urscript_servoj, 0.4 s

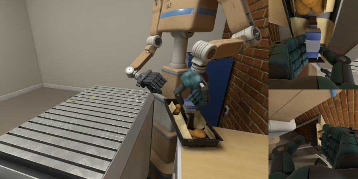R joints 6 -6 45 57 -95 -105, 207 52 -6, -45 84 -29, 29 44 85, 56, tips 0 -43 180, 43 39 183, 14 39 183, -14 39 183, -43 39 183. L joints -14 27 101 -140 91 -26, 263 353 23, -9 -23 -97, 89 -45 2, 34, tips 0 30 179, 43 -30 183, 14 -30 183, -14 -30 183, -43 -30 183. Torso joints 744. Camera 831 811 326, -45 -82 -34, -88 48 2
servoj([0.1121, -0.0975, 0.7887, 0.9906, -1.6646, -1.8409]) # right
rq_move(164) # right
set_thumb([0.000, -0.043, 0.180]) # right
set_index([0.043, 0.039, 0.183]) # right
set_middle([0.014, 0.039, 0.183]) # right
set_ring([-0.014, 0.039, 0.183]) # right
set_little([-0.043, 0.039, 0.183]) # right
servoj([-0.2477, 0.4676, 1.7585, -2.4494, 1.5871, -0.4615]) # left
rq_move(200) # left
set_thumb([0.000, 0.030, 0.179]) # left
set_index([0.043, -0.030, 0.183]) # left
set_middle([0.014, -0.030, 0.183]) # left
set_ring([-0.014, -0.030, 0.183]) # left
set_little([-0.043, -0.030, 0.183]) # left
set_torso([0.744])

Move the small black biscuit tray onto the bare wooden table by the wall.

servoj([0.1080, -0.0553, 0.8489, 1.0263, -1.7226, -1.8091]) # right
rq_move(163) # right
set_index([0.043, 0.038, 0.183]) # right
set_middle([0.014, 0.038, 0.183]) # right
set_little([-0.043, 0.038, 0.183]) # right
servoj([-0.1425, 0.6146, 1.5490, -2.2971, 1.5513, -0.6306]) # left
rq_move(224) # left
set_thumb([0.000, 0.012, 0.174]) # left
set_index([0.043, -0.020, 0.180]) # left
set_middle([0.014, -0.019, 0.180]) # left
set_ring([-0.014, -0.018, 0.180]) # left
set_little([-0.043, -0.021, 0.180]) # left
